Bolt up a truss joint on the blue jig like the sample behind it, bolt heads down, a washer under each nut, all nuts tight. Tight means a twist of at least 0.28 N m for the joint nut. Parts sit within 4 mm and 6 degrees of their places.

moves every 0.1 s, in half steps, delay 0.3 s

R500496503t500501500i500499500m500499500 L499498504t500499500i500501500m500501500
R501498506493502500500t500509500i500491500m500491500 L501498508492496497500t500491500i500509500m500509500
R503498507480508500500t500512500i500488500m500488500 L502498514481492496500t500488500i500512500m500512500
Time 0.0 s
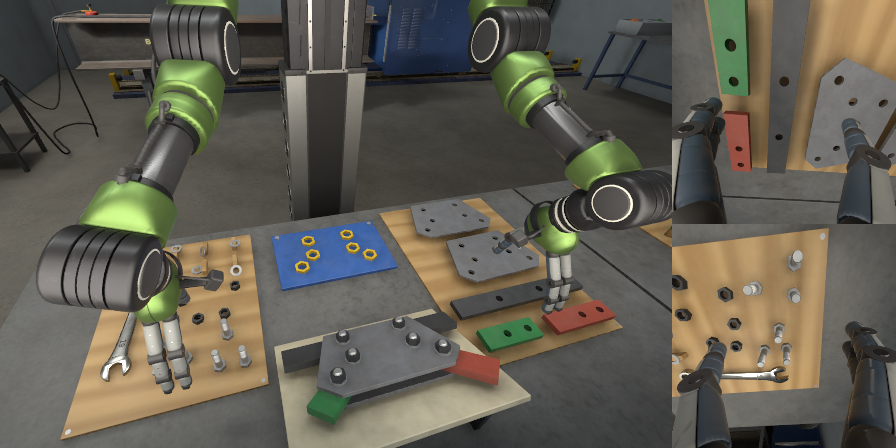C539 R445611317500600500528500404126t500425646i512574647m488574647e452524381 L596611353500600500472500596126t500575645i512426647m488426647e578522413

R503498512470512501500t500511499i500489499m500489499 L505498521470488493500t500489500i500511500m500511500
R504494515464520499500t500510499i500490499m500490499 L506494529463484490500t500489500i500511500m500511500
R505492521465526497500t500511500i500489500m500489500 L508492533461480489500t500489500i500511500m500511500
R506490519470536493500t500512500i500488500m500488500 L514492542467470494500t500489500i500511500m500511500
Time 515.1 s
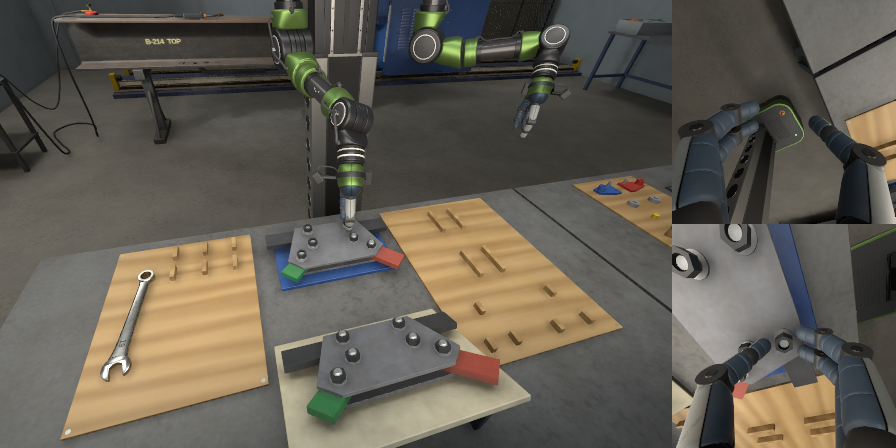C539 R513619401502600497499503600028t500477646i512522647m488522646e472545495 L649592487500600501469501405055t500537646i512465646m488464646e574545534

R498500499501510498500t500506500i500495500
R500500500501518498500t500505500i500495500m500495500
R499500502502552497500t500505498i500497499m500497499
R499500502501590496500t500516493i500488496m500488496
R497500500502620494500t500522489i500484493m500485494
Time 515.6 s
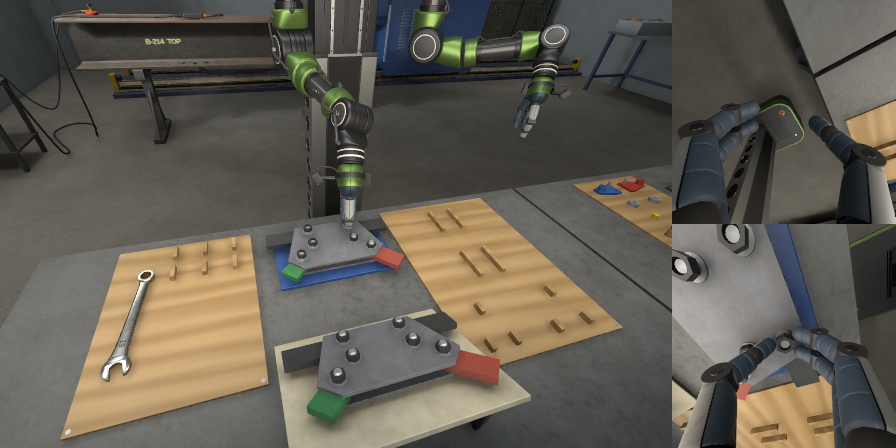C539 R513619401503600498503502600017t500483646i512517647m488517646e472545494 L649592487500600501469501405055t500537646i512465646m488464646e574545534

R499500502502636494500t500522489i500483493m500486494
R498498503502644494500m500491496
R498498503502646494500t500520490
R499496504504646495500
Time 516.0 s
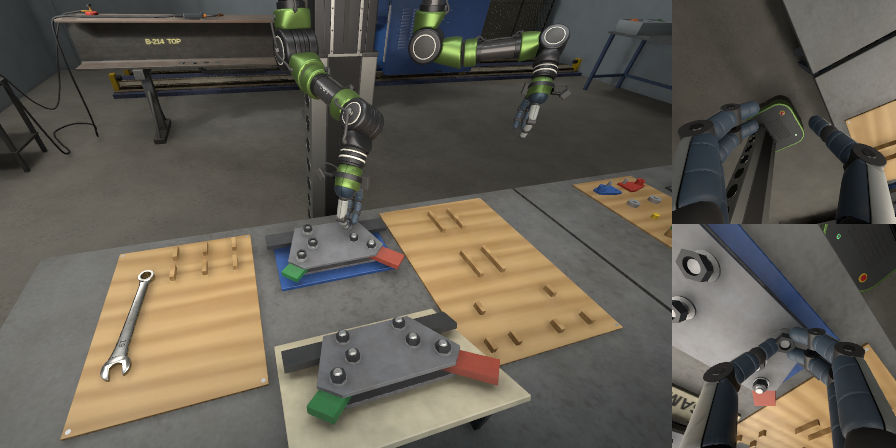C539 R513620400505600498556499583008t500486644i512514646m488509644e476544489 L649592486500600501469501405055t500537646i512465646m488464646e574545534

R499496504504646495500
R499496504505644494500
R499498504505644494500
R502498504506644492500t500521490i500482492m500490496
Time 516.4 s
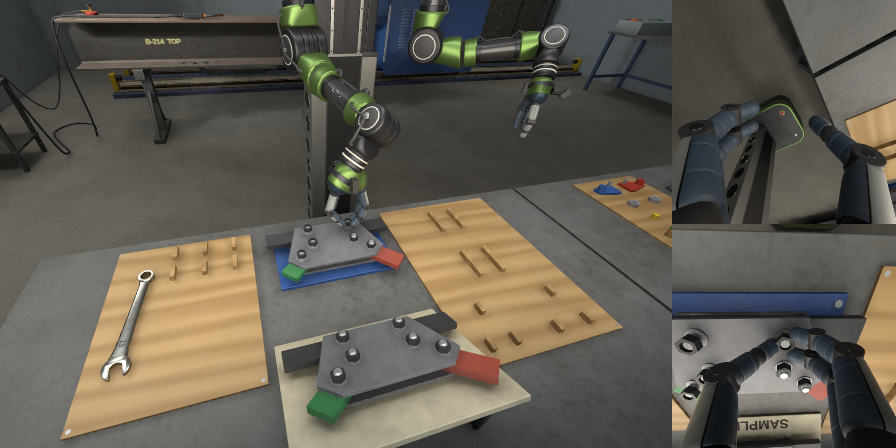C539 R512620400506600494598495519008t500486644i512514646m488509644e483541479 L648592486500600501469501405055t500537646i512465646m488464646e574545534

R502498504506644492500
R503498502506644492500
R503498502507646490500
R504498501507646490500
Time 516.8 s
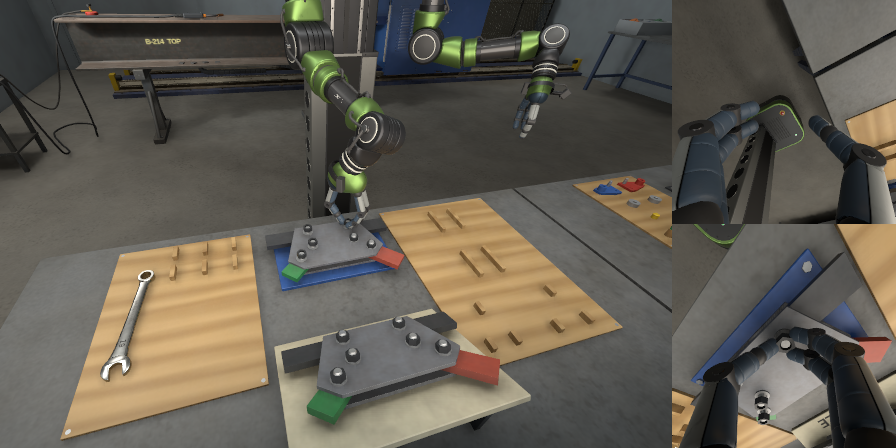C539 R512620401505600492587492452008t500487644i512515646m488509644e485538471 L648592487500600501469501405055t500537646i512465646m488464646e574545534

R506498499505646489500
R504498498505644489500
R504498498504646488500t500520491m500491496
R502498497503646490500
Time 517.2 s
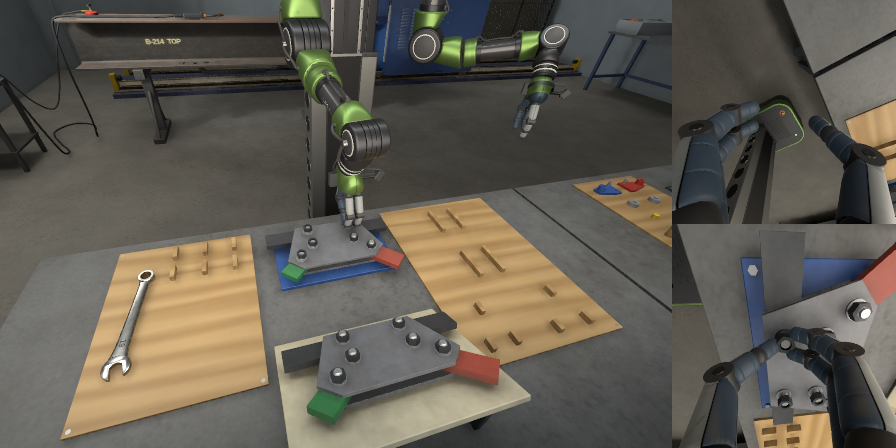C539 R512620401502600491527491404008t500487644i512515646m488509644e484536466 L649592487500600501469501405055t500537646i512465646m488464646e574545534

R502498497503646490500
R502498494503646490500
R502498494501646488500
R502498494501646488500
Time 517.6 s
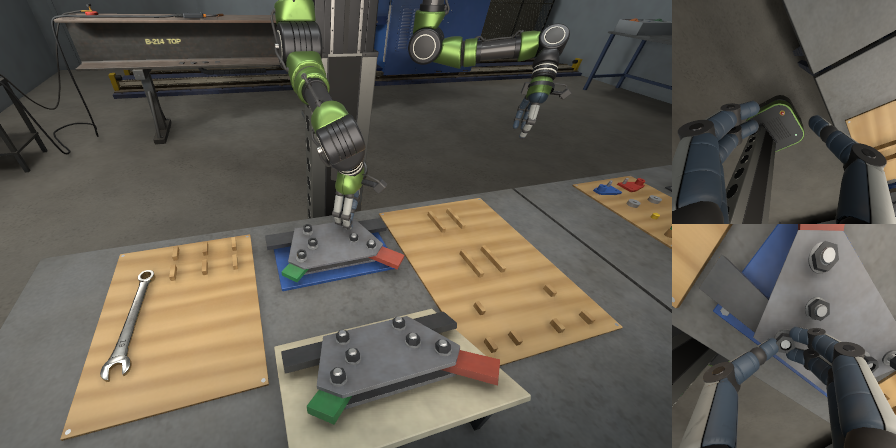C539 R512620402499600492451493413008t500487644i512515646m488509644e479538469 L649592487500600501469501405055t500537646i512465646m488464646e574545534

R501498496501646488500
R499498494501646488500
R499498494500646490500
R498498496498640489500
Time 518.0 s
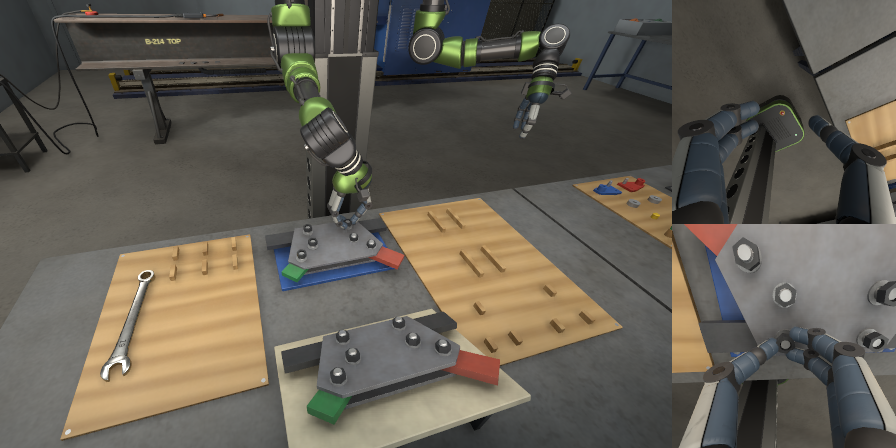C539 R513620401498600495404496474008t500487644i512515646m488509644e475542479 L649592487500600501469501405055t500537646i512465646m488464646e574545534

R498498496497634490500
R498498496497602490500
R498498496495562494500
Rt500519491i500483492
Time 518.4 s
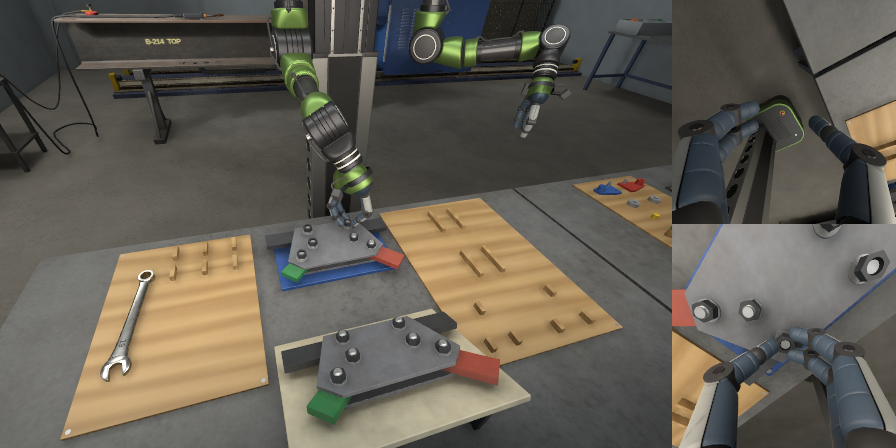C539 R513620401498600498413500549008t500486644i512514646m488509644e472544490 L649593487500600501469501405055t500537646i512465646m488464646e574545534

hold
R497498498498504499500
hold
hold
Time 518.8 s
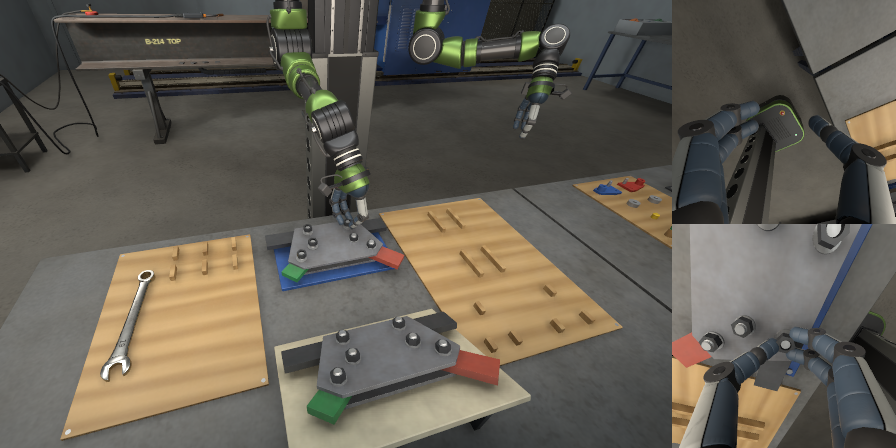C539 R513620401501600497435503576008t500487644i512515646m488509644e471545494 L649592487500600501469501405055t500537646i512465646m488464646e574545534

R496494499499498502500t500518492i500483493m500492497
R496492499499490502500t500508497i500492498m500496499
R496492499498458503500t500499500i500501500m500501500
R496492499498424503500t500498500i500502500m500502500
R496494499496392505500t500498500i500503500m500503500
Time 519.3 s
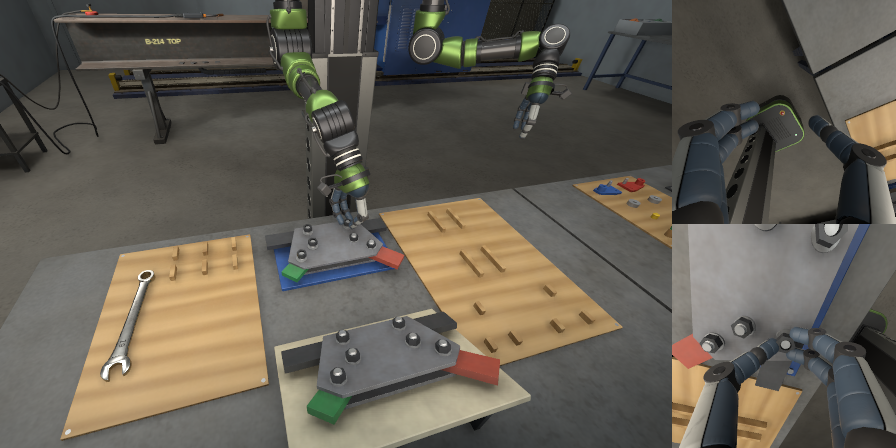C539 R513620401501600497436502577008t500486644i512515646m488509644e471545494 L649592487500600501469501405055t500537646i512465646m488464646e574545534

R498496499496372505500t500498500i500504500m500503500
R501496498495360504500t500496500i500504500m500508501
R501496498495356504500t500495500i500503500m500510502
R502496501498356503500t500495500
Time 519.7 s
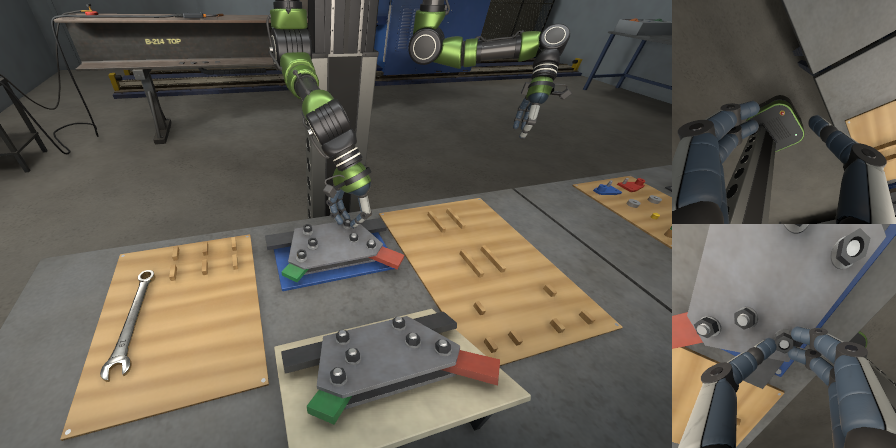C539 R513619401498600497411500546015t500482645i512518646m488512644e472545490 L649592487500600501469501405055t500537646i512465646m488464646e574545534

R502496501499356504500t500497500i500502500m500504501
R500496503498356506500t500499500
R500496503498356506500
R500496503500356507500
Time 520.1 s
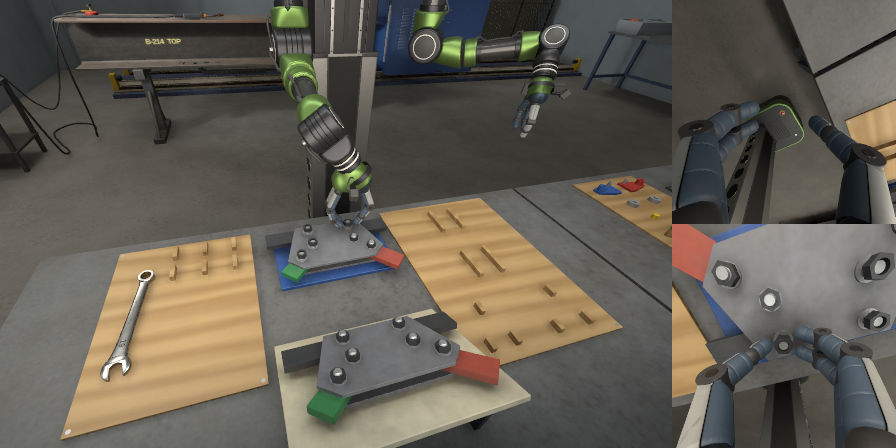C539 R513619401498600493404496471027t500477645i512521646m488521646e475542479 L649592486500600501469501405055t500537646i512465646m488464646e574545534

R500498503500356507500
R499498502500358507500
R500498503499358509500
R499496502499358509500
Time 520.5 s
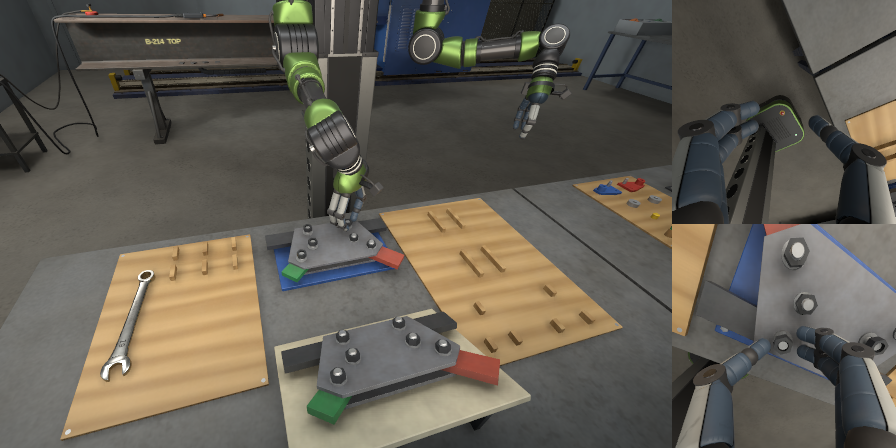C539 R513619401500600491445492417028t500476645i512522646m488522646e478540471 L649592487500600501469501405055t500537646i512465646m488464646e574545534

R499496504500358510500
R498496503499358512500
R498496503497358510500
R498498503497356510500
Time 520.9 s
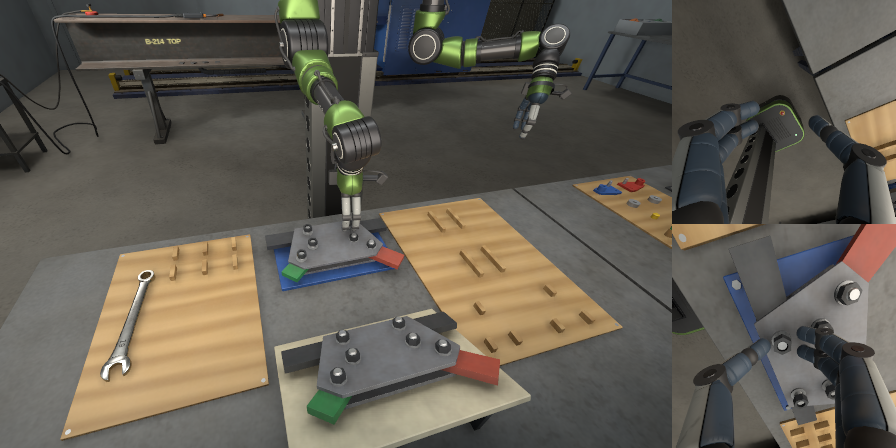C539 R513619400504599490529490405028t500476645i512522646m488522646e484536465 L649592487500600501469501405055t500537646i512465646m488464646e574545534

R498498503497356510500
R498500503497356510500
R496498502496356509500
R496498502496358509500
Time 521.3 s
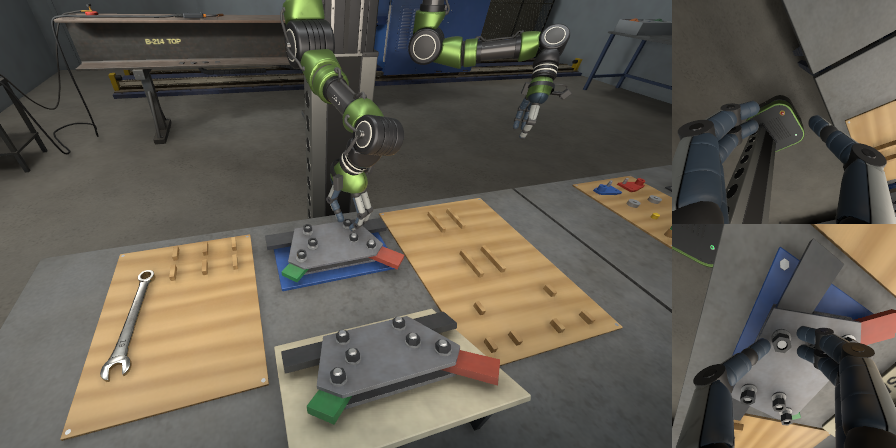C539 R513619400506600493588492454028t500476645i512522646m488522646e486538471 L649592487500600501469501405055t500537646i512465646m488464646e574545534

R496498502496358509500
R496498502494358508500
R497500500494358508500
R497500500494378508500
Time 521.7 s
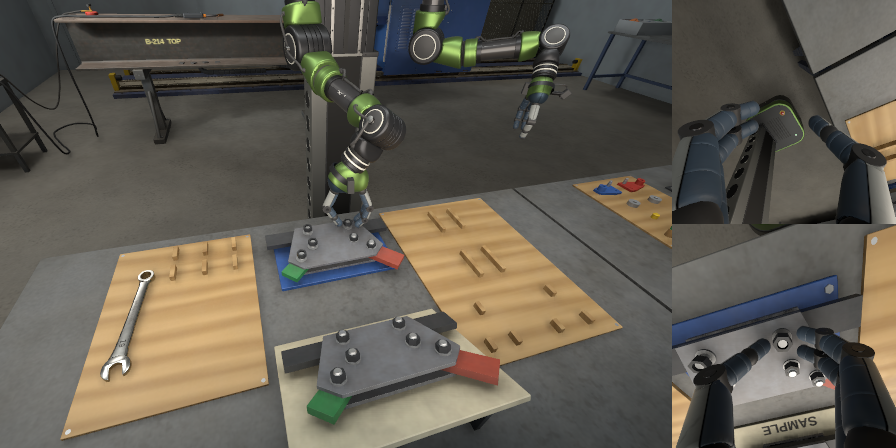C539 R513619401506600496595496530028t500476645i512522646m488522646e482542481 L649592487500600501469501405055t500537646i512465646m488464646e574545534

R497500500494408505500
R499500502496442502500
hold
R500500500
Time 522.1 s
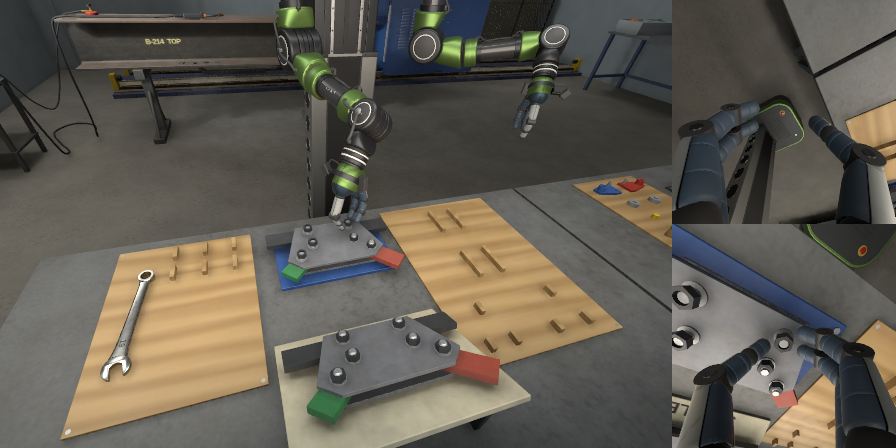C539 R513619401503600498551500586028t500476645i512522646m488522646e476544490 L649592487500600501469501405055t500537646i512465646m488464646e574545534

hold
hold
hold
hold
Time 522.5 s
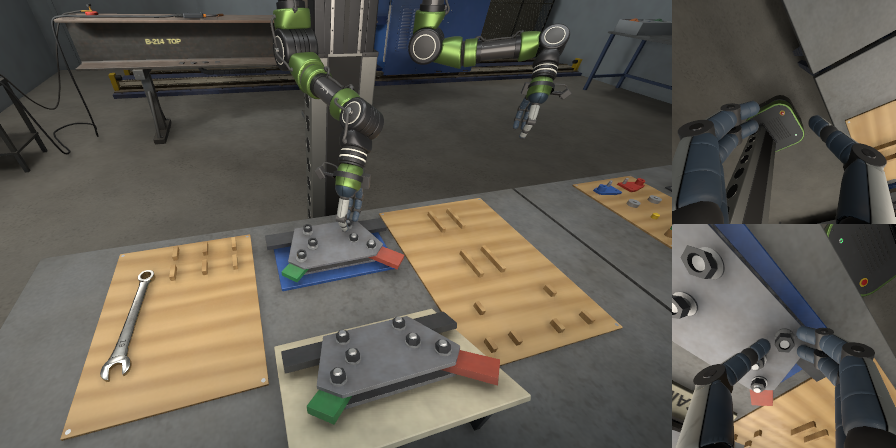C539 R513619400503600497535501594028t500476645i512522646m488522646e475545491 L649592487500600501469501405055t500537646i512465646m488464646e574545534

R496498502500484500500t500501500i500499500m500499500
R495496504499472502500t500504500i500496500m500496500
R495498504497478500500t500504500
R496500505498500499500t500504500i500496500m500496500
R498500503501548496500t500504500i500496500m500496500
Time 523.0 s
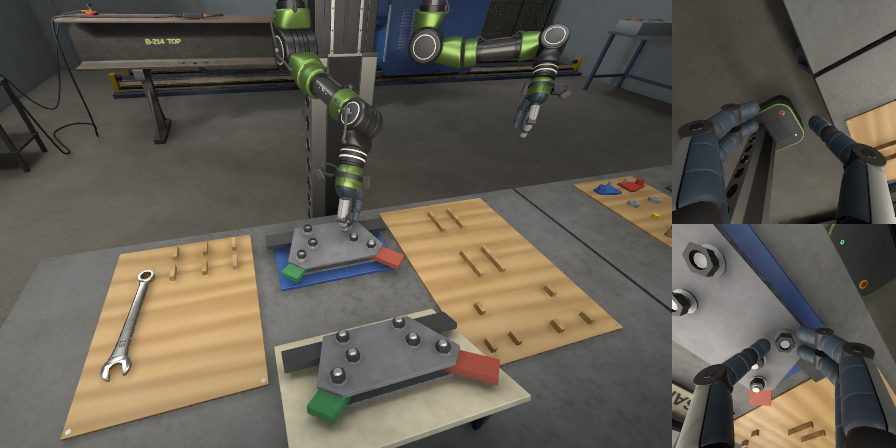C539 R513619400503600498529501596026t500477645i512521646m488520646e474545492 L649592487500600501469501405055t500537646i512465646m488464646e574545534

R499500502502594494500t500504500i500496500m500496500
R500500500503626492500t500501500i500501500m500501500
R499500502505642494500t500511495i500493497m500493497
R499498502505646494500t500524488i500483493m500483493
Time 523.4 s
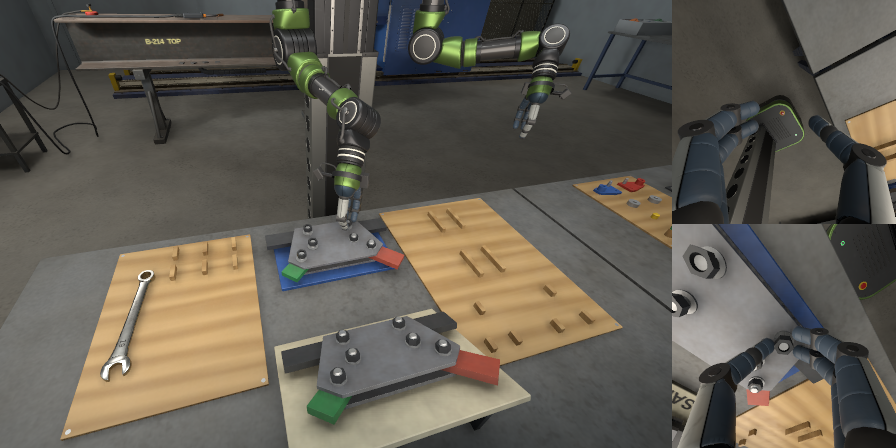C539 R512620401505600497544500590017t500481646i512516646m488516646e475545491 L649592487500600501469501405055t500537646i512465646m488464646e574545534

R497496500504650495500t500534478i500474487m500474487
R498496503504650495500t500537473i500473485m500472484
R499494504505650494500t500534476m500475485
R499494504505650494500t500533478m500474486
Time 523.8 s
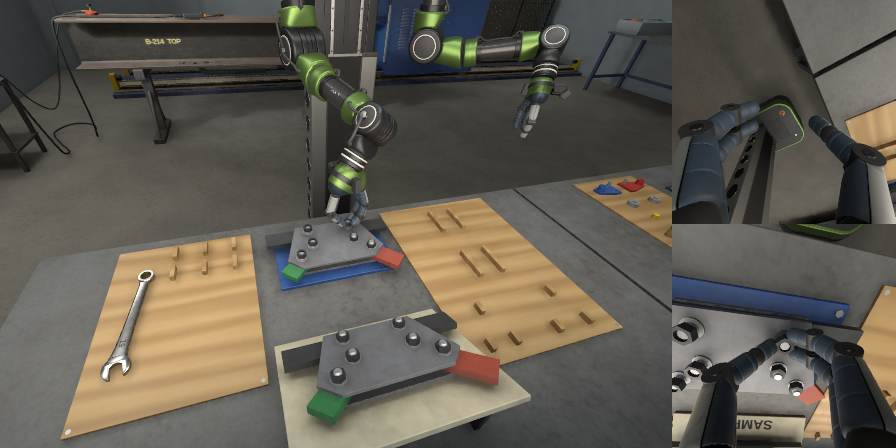C539 R512620401507600495594495533007t500486643i512511644m488510644e481542481 L649592486500600501469501405055t500537646i512465646m488464646e574545534

R500494503506650492500
R502494501507650493500
R502494501507650493500
R501494498506650492500
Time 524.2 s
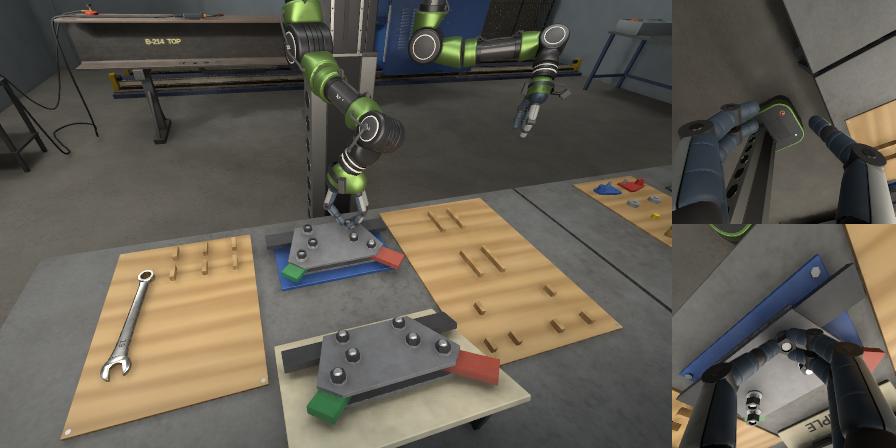C539 R512620401506599491588491453006t500488642i512511644m488510644e485538471 L649592487500600501469501405055t500537646i512465646m488464646e574545534

R501492498504650491500t500532480m500475487
R501494498505650489500
R501494498505650489500i500474486m500476487
R500494497504650488500t500531481
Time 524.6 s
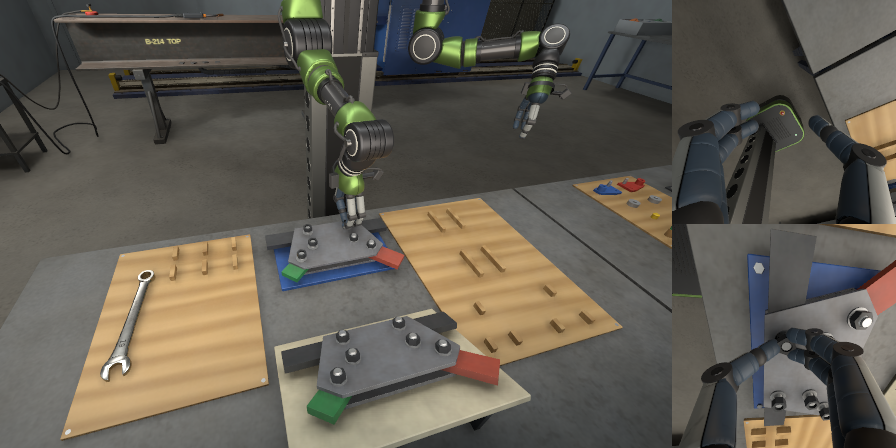C539 R512620401502600491536490407005t500488642i512511644m488510644e485537466 L649592487500600501469501405055t500537646i512465646m488464646e574545534

R498494499504650488500m500477487
R497494498504652488500t500530482m500477488
R497494498504652488500i500475486m500478488
R497494498503652490500
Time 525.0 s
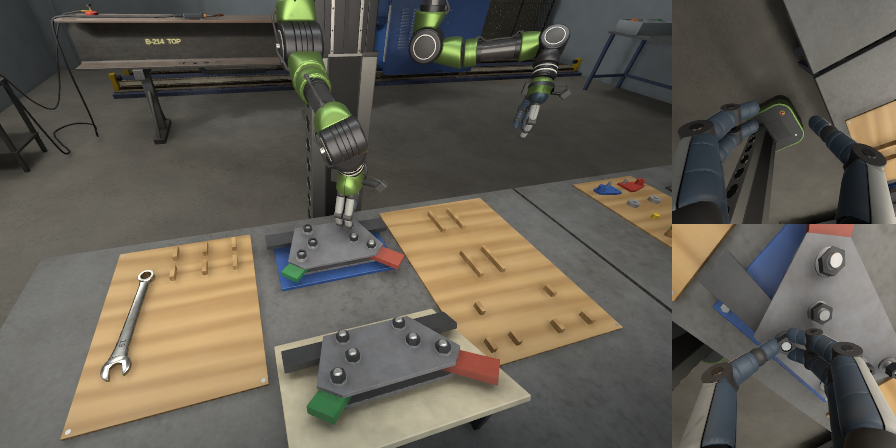C539 R513620401499600492457492410006t500487642i512511644m488509644e480538468 L649592487500600501469501405055t500537646i512465646m488464646e574545534

R496494499501652488500t500530483i500477487m500479489
R496494499501652488500t500529483m500480489
R496494499501650488500i500477488m500481490
R496496499500644490500t500529483i500478488
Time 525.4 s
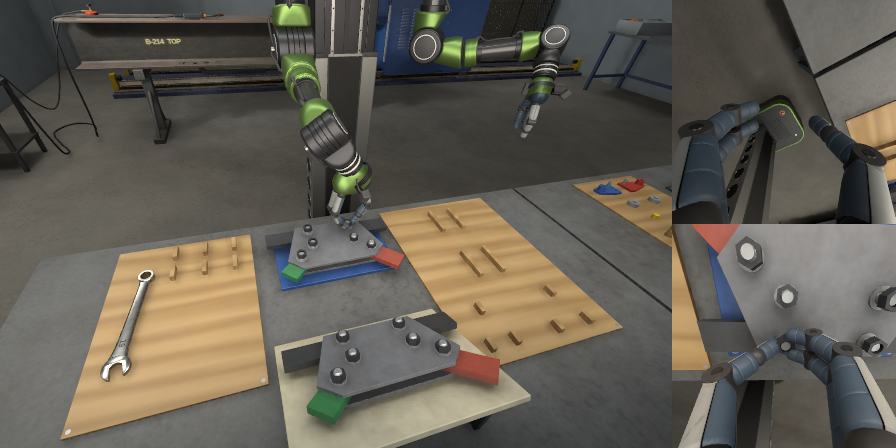C539 R513620401497600495405496470006t500487643i512511644m488509644e475542478 L649593487500600501469501405055t500537646i512465646m488464646e574545534

R494496501499636492500t500529484m500482491
R497496500496606492500
R497496500495566494500
Rt500528484i500480489m500483491
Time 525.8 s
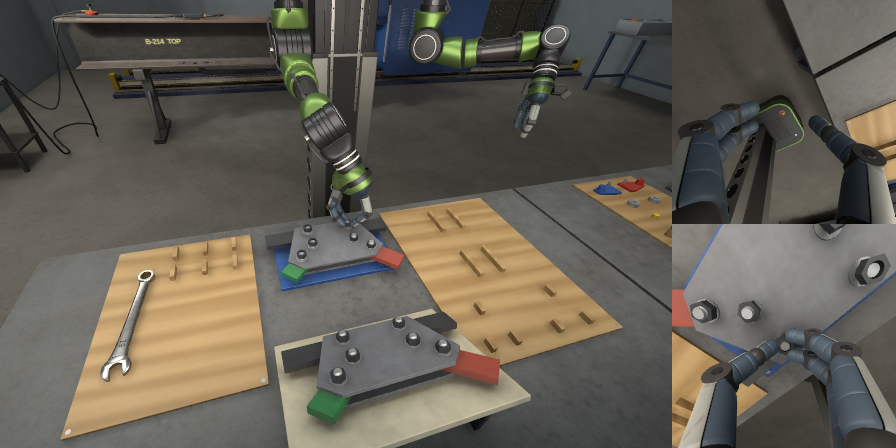C539 R513620401498600499412499548006t500486643i512510644m488509644e472544489 L649593487500600501469501405055t500537646i512465646m488464646e574545534

hold
Rt500528485m500483492
hold
Rt500526486i500481490m500484492
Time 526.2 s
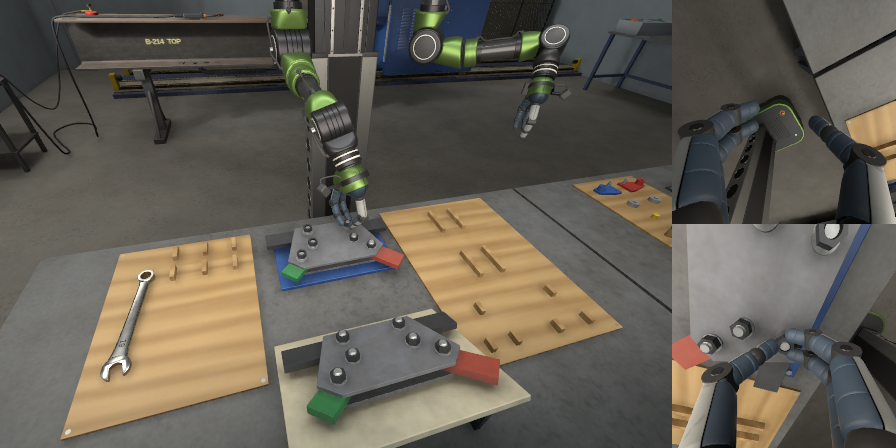C539 R513620401501600498436502577006t500486643i512510644m488509644e471545494 L649592487500600501469501405055t500537646i512465646m488464646e574545534

R496492502t500513494i500490496m500492497
R496488502498496499500t500499500i500499500m500499500
R496488502499472502500t500499500i500501500m500501500
R497488500498436503500t500498500i500503500m500503500
R500492500496404505500t500498499i500504499m500504499
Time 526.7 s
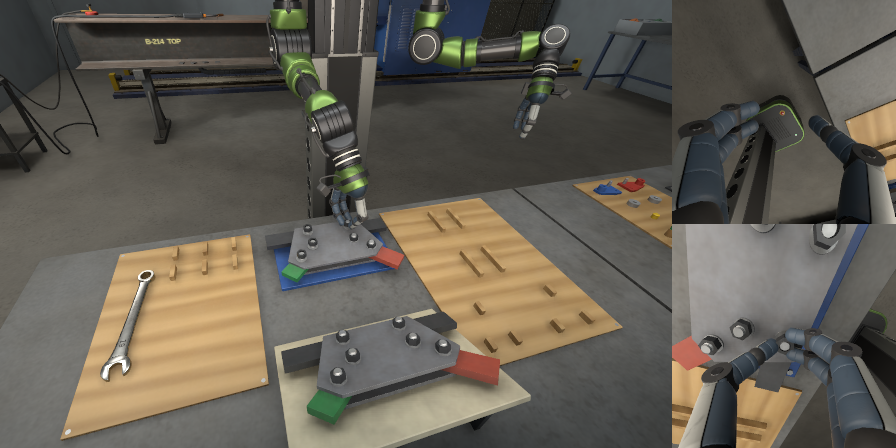C539 R513620401501600498437502577007t500485644i512510645m488509644e471545495 L649592486500600501469501405055t500537646i512465646m488464646e574545534

R500496500496380505500m500503499
R500498500496366505500t500499499m500503500
R501496498496358505500m500502500
R502496501496356505500m500501500
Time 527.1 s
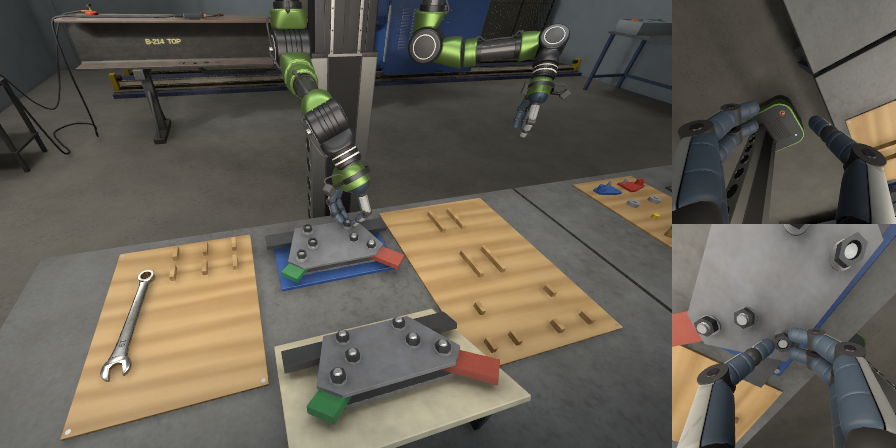C539 R512619401499600497410500544016t500480644i512514644m488513644e472545491 L649592487500600501469501405055t500537646i512465646m488464646e574545534

R502496501496356505500
R500498503498358506500t500499501i500504501m500504501
R499498502500358507500t500498502i500505502m500506502
R498498503500358507500t500498502i500505502m500506502
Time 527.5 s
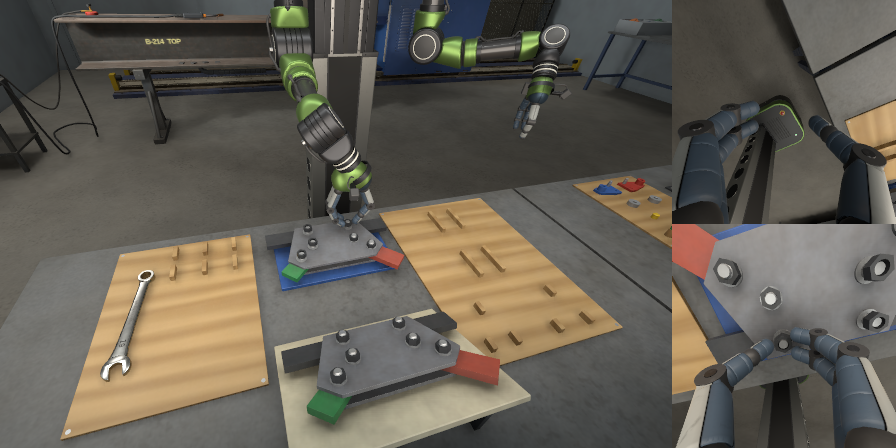C539 R512619401498600494402497478018t500480643i512515644m488515644e473543483 L649592486500600501469501405055t500537646i512465646m488464646e574545534

R498498503500356507500t500498501i500504501
R498498503499356509500i500502501m500502501
R498498503499356509500
R498496503499358509500
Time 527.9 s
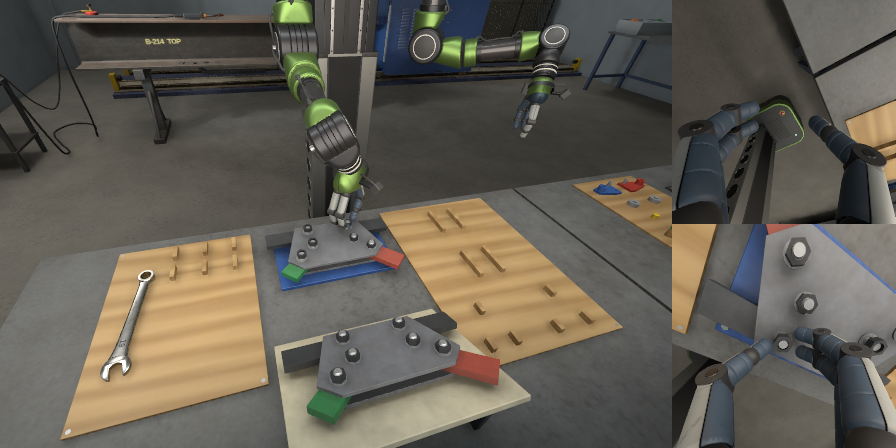C539 R512619401501600491455492411025t500478645i512520646m488521646e478539470 L649592487500600501469501405055t500537646i512465646m488464646e574545534

R499496502499358509500i500501500m500501500
R499496502497358510500
R499496502497358510500
R498498503497358510500
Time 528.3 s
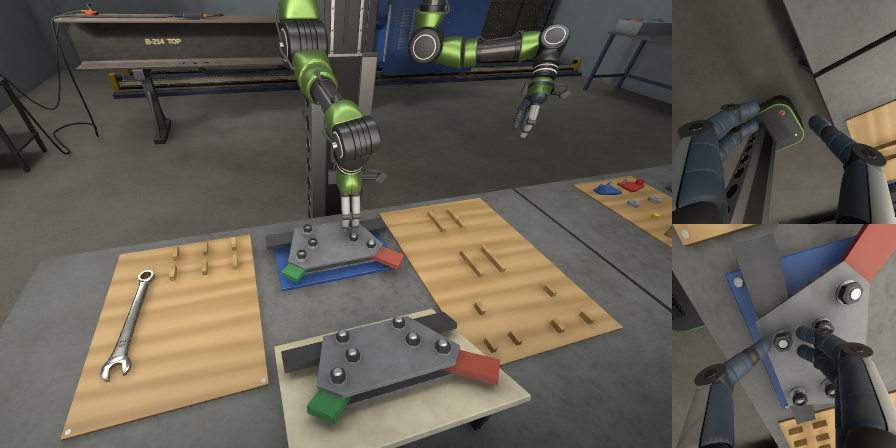C539 R512619401504599491531490405027t500477645i512522647m488522646e483537466 L649592487500600501469501405055t500537646i512465646m488464646e574545534

R498498503497356510500
R496498505497356510500
R498498503496356509500
R496498502496358509500
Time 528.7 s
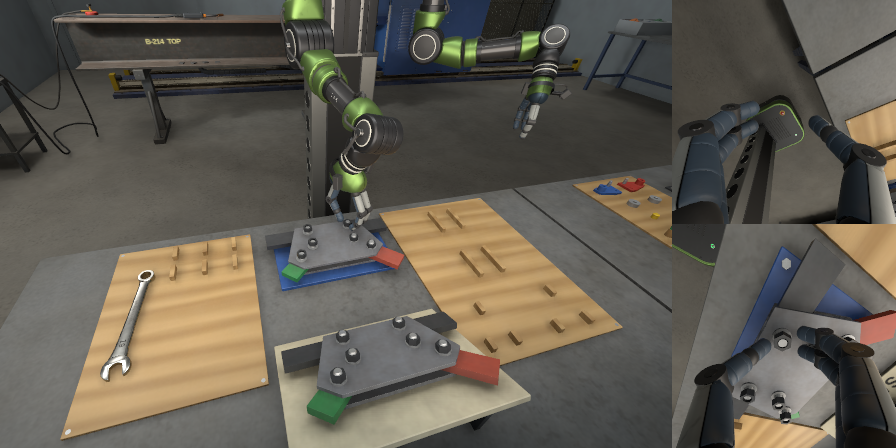C539 R512619401506600492584491446028t500477645i512522647m488522646e485537468 L649592487500600501469501405055t500537646i512465646m488464646e574545534

R496498502495358511500
R496498502495358511500
R496500502494356508500
R497500500494368508500
